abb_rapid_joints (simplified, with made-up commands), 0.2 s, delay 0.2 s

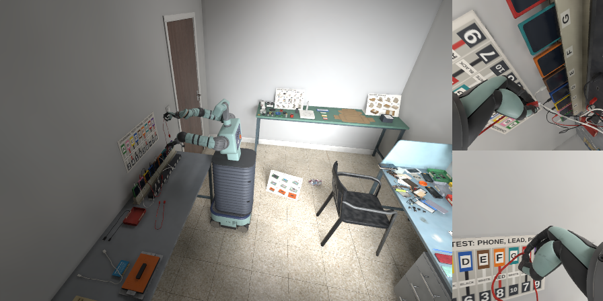R joints 116 14 -55 75 61 -112 155, 569 160 1310, 67 48 -57, 73 -56 40, 0, tips 14 32 90, 16 44 91, 5 38 54. L joints 105 30 -107 87 101 -142 107, 574 183 1001, 0 95 -31, -100 0 0, 0, tips 12 -32 104, 16 -45 105, 3 -45 105. Torso joints 236. Base. Camera -341 1748 2147, 19 -81 -55, -98 -22 -1
T_ROB_R: MoveAbsJ [115.8,13.5,-55.3,74.7,60.7,-111.9,155.2], v10, fine, tool0;
T_ROB_R: g_MoveTo 0.0;
T_ROB_R: Set_thumb [14.2,31.5,89.9];
T_ROB_R: Set_index [16.1,43.6,91.0];
T_ROB_R: Set_middle [5.4,37.8,54.2];
T_ROB_L: MoveAbsJ [105.4,29.6,-107.0,87.1,100.7,-141.6,107.4], v10, fine, tool0;
T_ROB_L: g_MoveTo 0.4;
T_ROB_L: Set_thumb [11.9,-31.8,104.1];
T_ROB_L: Set_index [16.3,-44.6,105.3];
T_ROB_L: Set_middle [3.3,-44.8,105.4];
Set_torso [236.1];
Set_base [0.0,0.0,0.0];

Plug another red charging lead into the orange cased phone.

T_ROB_R: MoveAbsJ [115.9,13.4,-55.3,74.5,60.5,-112.1,155.5], v10, fine, tool0;
T_ROB_R: g_MoveTo 0.4;
T_ROB_R: Set_thumb [15.4,35.6,88.1];
T_ROB_R: Set_index [16.8,40.0,89.0];
T_ROB_L: MoveAbsJ [105.5,29.6,-107.0,86.9,101.0,-141.7,107.4], v10, fine, tool0;
T_ROB_L: g_MoveTo 0.0;
T_ROB_L: Set_thumb [15.9,-47.8,98.1];
T_ROB_L: Set_index [16.3,-31.6,100.3];
T_ROB_L: Set_middle [3.6,-40.4,103.4];
Set_base [0.0,-0.1,0.0];
